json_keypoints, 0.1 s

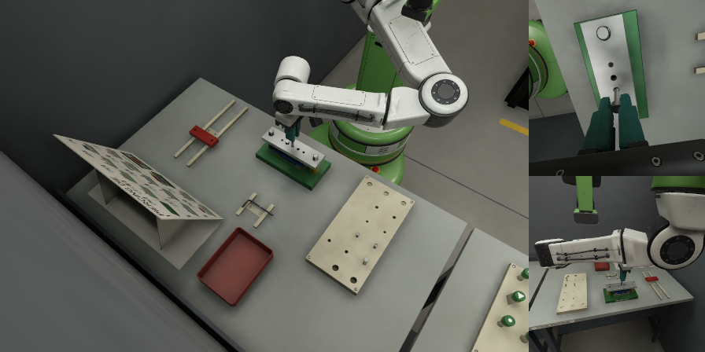R 602 1 148, 0 0 -100, 100 0 0, 12. Base. Camera 1148 389 993, -39 -37 -85, -61 79 -6
{"arm": {"points": [602.3, 1.2, 267.6, 586.0, 1.3, 147.7, 617.6, 1.2, 147.6]}, "base": [0.0, 0.0, 0.000]}

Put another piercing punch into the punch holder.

{"arm": {"points": [601.4, 1.2, 264.5, 590.9, 1.2, 144.5, 610.9, 1.2, 144.5]}, "base": [-0.1, 0.0, 0.000]}
